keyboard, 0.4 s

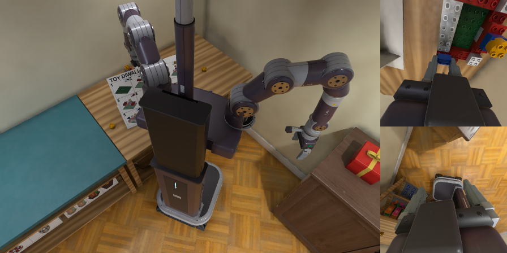R 517 1017 551, 0 100 0, -4 0 -100, 94. L -290 1069 1125, 12 99 11, -66 0 75, 30. Base. Camera 1148, 0 83 55, 100 0 0

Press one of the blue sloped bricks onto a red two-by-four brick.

L> d2 f3 s1 x10
